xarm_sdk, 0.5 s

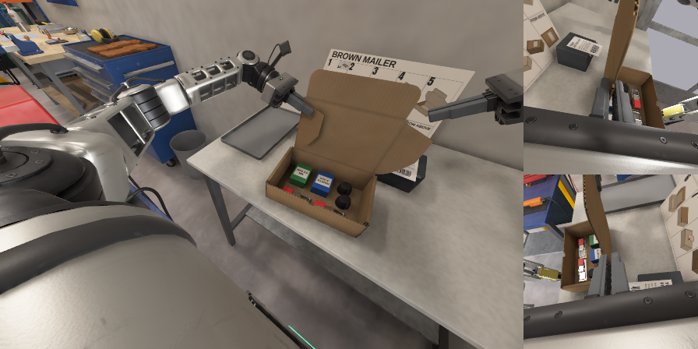R 584 -49 1102, -13 81 -57, 99 12 -5, 4. L 534 202 1056, 7 -94 -34, -99 -10 6, 7. Base. Head 36 48. Camera 104 46 1285, 54 39 -74, 59 -81 0
right.set_servo_cartesian([583.8, -49.1, 1101.9, -175.1, -54.8, 93.1])
right.set_gripper_position(35)
left.set_servo_cartesian([533.9, 202.1, 1055.7, 170.4, -69.6, -75.3])
left.set_gripper_position(51)
base.move(0.0, 0.0, 0.0)
head.move(36.0, 47.9)

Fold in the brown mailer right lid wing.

right.set_servo_cartesian([587.7, -58.5, 1059.6, -175.1, -54.7, 93.0])
right.set_gripper_position(0)
left.set_servo_cartesian([534.3, 202.2, 1055.7, 170.8, -69.5, -75.3])
left.set_gripper_position(2)
head.move(36.1, 47.9)
